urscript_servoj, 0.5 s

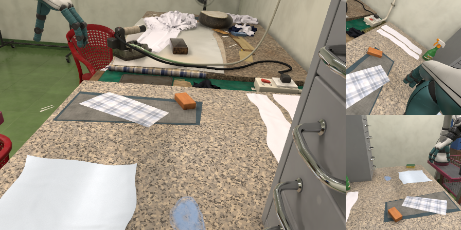R joints -65 9 7 119 -49 51 104, 524 321 244, 0 0 -100, 100 0 0, 96, tips 15 -12 123, 21 105 124, 4 106 125, -13 106 122. Camera 836 -344 434, -3 87 -50, 100 7 6
servoj([-1.1308, 0.1648, 0.1216, 2.0710, -0.8614, 0.8846, 1.8087])
rq_move(0)
set_thumb([0.015, -0.012, 0.123])
set_index([0.021, 0.105, 0.124])
set_middle([0.004, 0.106, 0.125])
set_ring([-0.013, 0.106, 0.122])

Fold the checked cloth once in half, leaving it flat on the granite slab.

servoj([-1.0893, 0.3677, 0.1180, 1.9493, -0.9157, 0.8857, 1.9434])
rq_move(103)
set_thumb([0.015, 0.012, 0.124])
set_index([0.021, 0.081, 0.125])
set_middle([0.004, 0.082, 0.125])
set_ring([-0.012, 0.082, 0.122])
